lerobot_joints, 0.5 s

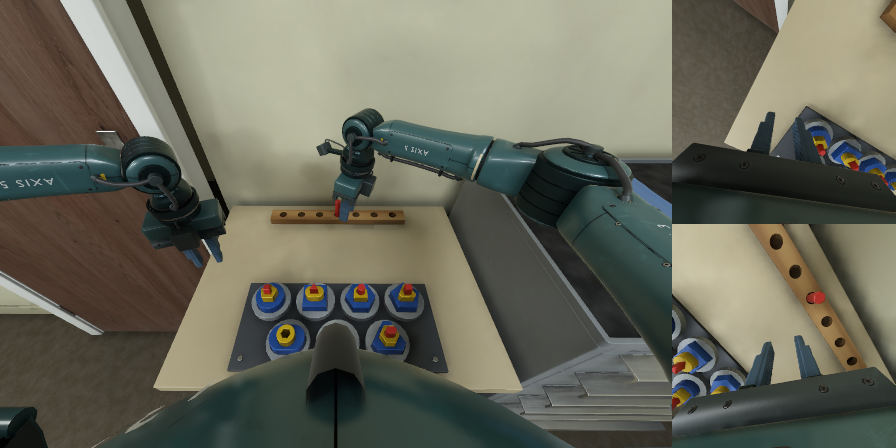R joints 83 13 -89 67 -94 81 -12, 554 -27 103, 4 11 -99, 91 -40 -1, 30. L joints 107 57 -117 116 -88 75 75, 404 249 119, 0 0 -100, 31 -95 0, 26. Torso joints 386. Base. Head 0 46. Camera 110 0 516, 70 0 -72, 0 -100 0
{"right_j1.pos": 83.4, "right_j2.pos": 13.4, "right_j3.pos": -89.0, "right_j4.pos": 67.4, "right_j5.pos": -93.7, "right_j6.pos": 80.6, "right_j7.pos": -12.2, "right_grip.pos": 27, "left_j1.pos": 106.6, "left_j2.pos": 57.3, "left_j3.pos": -116.7, "left_j4.pos": 116.4, "left_j5.pos": -87.6, "left_j6.pos": 74.8, "left_j7.pos": 75.0, "left_grip.pos": 24, "t1.pos": 386.5, "forward.pos": 0.0, "left.pos": 0.0, "turn_left.pos": 0.0, "pan.pos": 0.0, "tilt.pos": 45.8}

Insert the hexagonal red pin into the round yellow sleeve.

{"right_j1.pos": 81.8, "right_j2.pos": 0.2, "right_j3.pos": -86.4, "right_j4.pos": 37.6, "right_j5.pos": -93.0, "right_j6.pos": 74.5, "right_j7.pos": -23.6, "right_grip.pos": 27, "left_j1.pos": 106.6, "left_j2.pos": 57.3, "left_j3.pos": -116.7, "left_j4.pos": 116.4, "left_j5.pos": -87.6, "left_j6.pos": 74.8, "left_j7.pos": 74.9, "left_grip.pos": 24, "t1.pos": 386.4, "forward.pos": -0.2, "left.pos": -0.1, "turn_left.pos": 0.0, "pan.pos": -0.1, "tilt.pos": 45.8}
